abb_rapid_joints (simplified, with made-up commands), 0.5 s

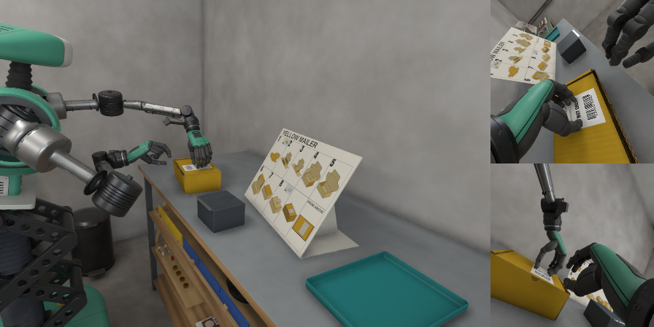R joints 64 36 -90 130 -47 -105 85, 492 -73 914, 85 -19 -50, 48 -11 87, 19, tips 15 30 124, 24 64 125, 6 63 125, -10 40 66, -21 39 59. L joints 107 7 -104 47 -46 61 119, 624 -65 874, 2 -1 -100, -1 100 -1, 40, tips 15 -20 124, 21 -75 125, 4 -74 125, -13 -75 121, -28 -76 109. Torso joints 172. Base. Camera 162 -1105 1224, 54 79 -29, 83 -55 4
T_ROB_R: MoveAbsJ [63.7,36.3,-90.1,130.3,-46.9,-105.0,85.5], v10, fine, tool0;
T_ROB_R: g_MoveTo 19.0;
T_ROB_R: Set_thumb [15.3,29.6,124.1];
T_ROB_R: Set_index [23.5,63.7,125.5];
T_ROB_R: Set_middle [6.3,63.4,125.5];
T_ROB_R: Set_ring [-9.7,39.8,65.8];
T_ROB_R: Set_little [-21.2,38.8,59.1];
T_ROB_L: MoveAbsJ [106.9,6.8,-103.5,47.5,-46.2,60.6,119.3], v10, fine, tool0;
T_ROB_L: g_MoveTo 39.6;
T_ROB_L: Set_thumb [14.7,-19.6,124.4];
T_ROB_L: Set_index [21.2,-74.7,125.1];
T_ROB_L: Set_middle [4.0,-73.7,125.3];
T_ROB_L: Set_ring [-12.6,-74.9,121.5];
T_ROB_L: Set_little [-27.8,-76.5,109.1];
Set_torso [172.4];
Set_base [0.0,0.0,0.0];

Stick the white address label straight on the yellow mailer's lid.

T_ROB_R: MoveAbsJ [63.8,36.3,-90.1,130.4,-46.9,-105.1,85.4], v10, fine, tool0;
T_ROB_R: g_MoveTo 19.1;
T_ROB_R: Set_thumb [15.1,29.9,124.0];
T_ROB_R: Set_index [23.5,64.1,125.5];
T_ROB_R: Set_middle [6.3,63.6,125.5];
T_ROB_R: Set_ring [-9.7,39.9,65.4];
T_ROB_R: Set_little [-20.5,38.8,58.9];
T_ROB_L: MoveAbsJ [107.7,8.2,-103.2,50.1,-46.2,60.3,120.0], v30, fine, tool0;
T_ROB_L: g_MoveTo 40.3;
T_ROB_L: Set_thumb [15.7,-18.9,124.8];
T_ROB_L: Set_index [21.2,-74.1,125.7];
T_ROB_L: Set_middle [4.0,-74.5,125.0];
T_ROB_L: Set_ring [-12.7,-74.7,121.4];
T_ROB_L: Set_little [-27.8,-76.3,109.1];
Set_base [0.0,0.1,0.0];
